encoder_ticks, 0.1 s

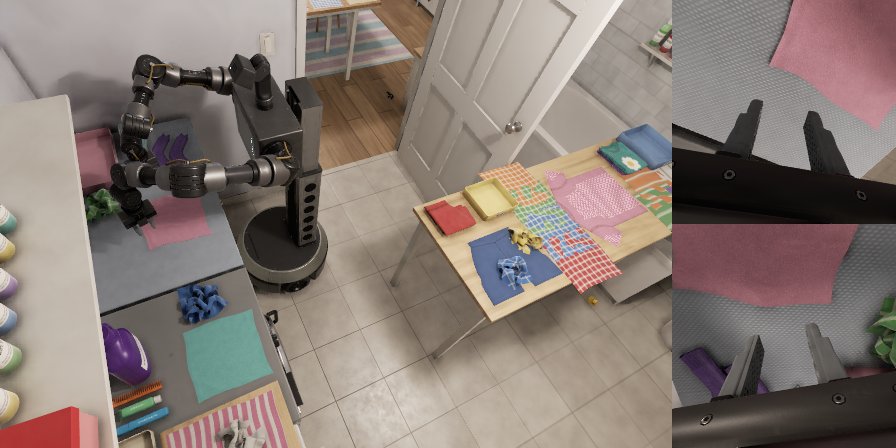R joints 115 0 -114 82 -69 28 -114, 548 -30 978, -1 -1 -100, 96 27 -1, 43. L joints 120 17 -129 83 -65 32 79, 600 219 989, 0 0 -100, -96 -27 0, 42. Torso joints 681. Base. Camera 385 1174 2238, -30 -48 -83, -90 42 9
3357,2044,745,2983,1259,2372,754,43,3412,2244,582,2991,1309,2409,2943,42,681,0,0,2048

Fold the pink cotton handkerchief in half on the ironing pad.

3321,2013,732,2898,1254,2366,814,36,3373,2237,600,2976,1310,2381,2841,36,681,0,0,2048
